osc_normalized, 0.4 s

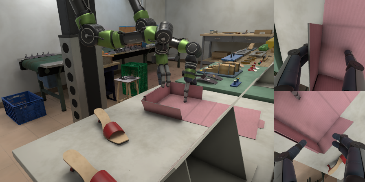R 514 -50 937, 14 -12 -98, 69 -70 18, 69, tips 0 -44 145, 12 43 146, -12 42 146. L 580 157 833, 1 24 -97, -1 -97 -24, 75, tips 0 79 144, 12 -13 147, -12 -13 146. Base. Camera 924 -817 1213, -56 76 -34, 81 58 -4

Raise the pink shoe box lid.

[0.172, -0.159, -0.008, 0.055, 0.061, -0.384, -0.11, 0.000, 0.000, 0.000, 0.000, 0.000, 0.000, 0.000, 0.000, 0.000, 0.000, 0.000, 0.000, 0.000, 0.000, 0.000, -0.13, 0.000, 0.000, 0.000, 0.000, 0.000, 0.000, 0.000, 0.000, 0.000, 0.000, 0.000, 0.000]
